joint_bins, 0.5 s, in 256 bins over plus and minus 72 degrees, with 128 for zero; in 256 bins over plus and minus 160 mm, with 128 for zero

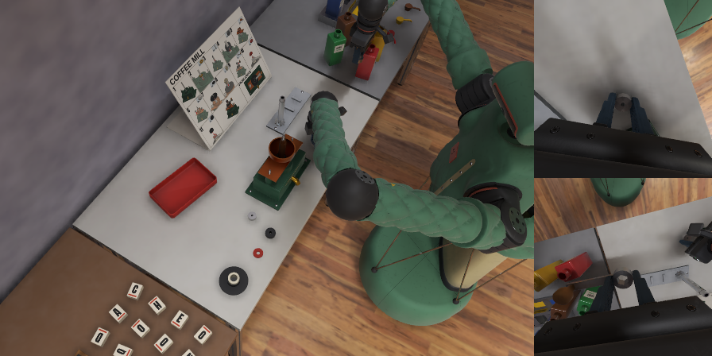R joints 116 67 -84 130 -62 106 -90, 509 -303 241, 0 0 -100, 38 93 0, 34. L joints 123 16 -119 116 113 -61 108, 604 -82 20, 0 0 -100, -39 92 0, 26. Torso joints 480. Camera 691 897 1384, 4 -51 -86, -99 -15 4

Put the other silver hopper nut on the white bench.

128 128 128 128 128 128 128 1 128 128 128 128 128 128 128 0 128
